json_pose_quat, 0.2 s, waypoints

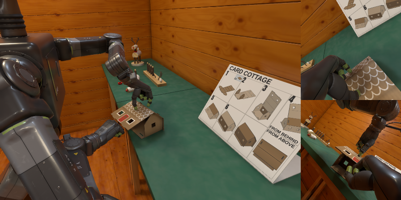R 257 16 37, 58 41 -71, 58 41 71, 0, tips 35 65 102, 21 42 63, 5 40 64, -10 38 59, -22 37 55. L 381 70 120, -7 -2 -100, -97 -24 7, 33, tips 15 -13 124, 15 -78 125, 6 -44 74, -10 -40 66, -21 -39 60. Base. Camera 197 -636 503, 27 86 -44, 95 -32 -4
{"right": {"position": [0.257, 0.016, 0.037], "rotation": [0.176, 0.424, 0.821, 0.338], "gripper": 0.000, "thumb": [0.035, 0.065, 0.102], "index": [0.021, 0.042, 0.063], "middle": [0.005, 0.040, 0.064], "ring": [-0.010, 0.038, 0.059], "little": [-0.022, 0.037, 0.055]}, "left": {"position": [0.381, 0.070, 0.120], "rotation": [0.026, 0.786, -0.617, -0.021], "gripper": 0.033, "thumb": [0.015, -0.013, 0.124], "index": [0.015, -0.078, 0.125], "middle": [0.006, -0.044, 0.074], "ring": [-0.010, -0.040, 0.066], "little": [-0.021, -0.039, 0.060]}, "base": [0.000, 0.000, 0.000]}

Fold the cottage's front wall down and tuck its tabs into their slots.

{"right": {"thumb": [0.034, 0.065, 0.101], "ring": [-0.010, 0.038, 0.058]}, "left": {"position": [0.378, 0.069, 0.113], "rotation": [0.016, 0.786, -0.617, -0.014], "gripper": 0.034, "thumb": [0.015, -0.012, 0.124], "middle": [0.006, -0.044, 0.075], "little": [-0.021, -0.039, 0.059]}}
